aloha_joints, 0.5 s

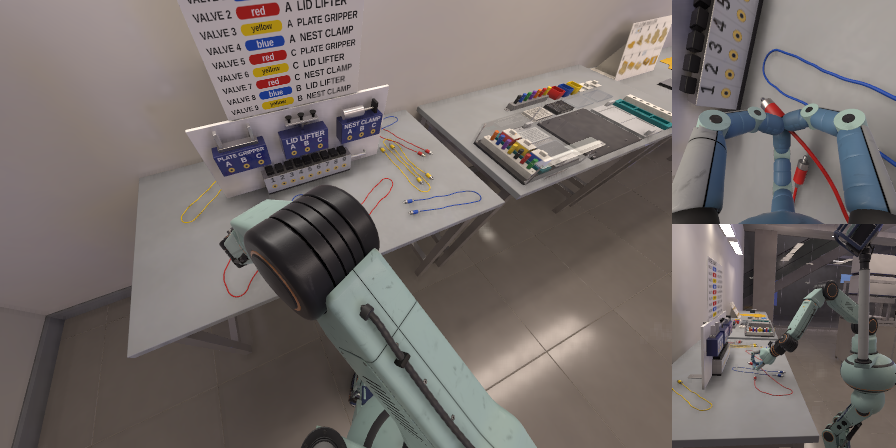R joints -67 51 91 -91 47 -57, 387 540 59, 78 11 -62, -59 -23 -77, 1, tips 0 -8 130, 9 2 133, -9 2 132. Torso joints 285. Base. Head 19 57. Camera 38 233 673, 52 18 -84, 33 -94 0
[-1.162, 0.886, 1.581, -1.589, 0.827, -0.992, 0.01, 0.000, -0.008, 0.130, 0.009, 0.002, 0.133, -0.009, 0.002, 0.132, 0.285, 0.000, 0.000, 0.000, 0.335, 0.991]

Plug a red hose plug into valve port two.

[-0.967, 0.841, 1.620, -2.026, 0.464, -1.102, 0.00, 0.000, -0.003, 0.127, -0.006, -0.004, 0.122, 0.005, -0.003, 0.122, 0.285, 0.000, 0.000, 0.000, 0.335, 0.991]
